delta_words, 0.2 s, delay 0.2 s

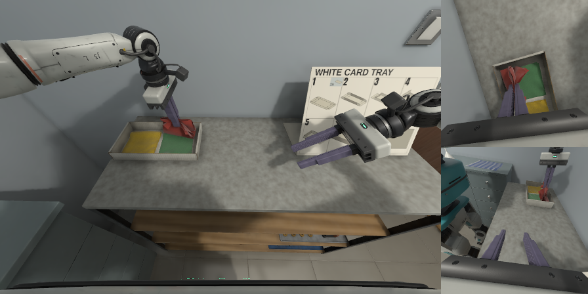R 226 342 268, -79 61 0, 1 1 100, 50. L -162 361 441, 8 99 12, -13 13 -98, 4. Base. Head 0 49. Camera 1351, 0 75 66, 100 0 0

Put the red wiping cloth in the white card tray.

R right 0 tipaway 0 L left 1 down 13 near 13 tipnear 1 close 4 B500500500
